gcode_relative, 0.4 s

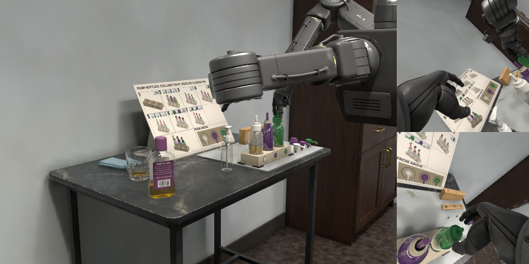R 441 -128 161, 0 0 -100, 64 -76 0, 45, tips 9 12 104, 20 68 105, 5 71 106, -9 34 51, -18 33 46. L 474 141 222, 48 -43 -77, -57 52 -64, 25, tips 6 -21 104, 17 -79 105, 5 -37 53, -9 -36 47, -17 -35 42. Base. Camera -310 1153 397, 65 -73 -20, -75 -66 -1

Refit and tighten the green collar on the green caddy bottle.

T1 G91 G1 X0.0 Y0.0 Z0.0 A0.0 B0.0 C0.0 S44.2
T1 M100 (thumb) 1.2 -0.5 0.1
T1 M100 (index) -0.2 -3.0 0.2
T1 M100 (middle) 1.1 -4.6 -1.2
T1 M100 (ring) -0.7 0.6 3.8
T1 M100 (little) 0.2 1.5 0.9
T2 G91 G1 X0.0 Y0.0 Z0.0 A0.0 B0.0 C0.0 S24.6
